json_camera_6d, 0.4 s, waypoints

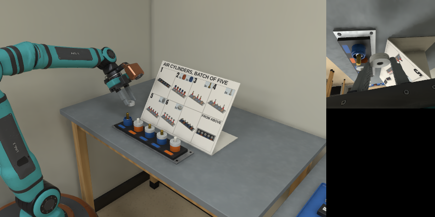R -154 -36 1359, 50 86 9, 50 -37 78, 41. Base. Camera 664, 1 -90 -43
{"arm": {"position": [-0.154, -0.036, 1.359], "rotation": [-0.706, 0.349, 0.616, 0.498, -0.374, 0.782], "gripper": 0.041}, "base": [0.000, 0.000, 0.000]}

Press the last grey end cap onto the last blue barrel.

{"arm": {"position": [-0.156, -0.005, 1.296], "rotation": [-0.727, 0.340, 0.596, 0.473, -0.380, 0.795], "gripper": 0.032}, "base": [0.000, 0.000, 0.000]}
